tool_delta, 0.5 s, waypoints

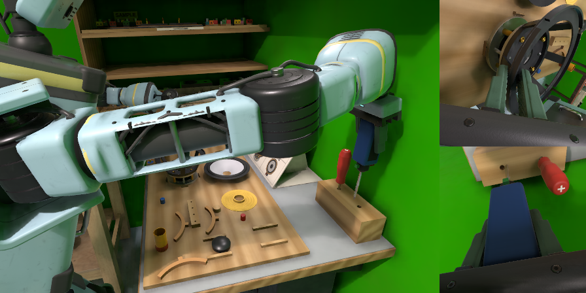R 347 256 557, 25 96 9, -26 -2 97, 42. L -167 406 885, 16 70 -69, 16 -71 -68, 14. Base. Camera 505, -1 42 91, 100 3 0

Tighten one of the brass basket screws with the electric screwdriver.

R627623443501499500490 L500499500501500500486 B500500500
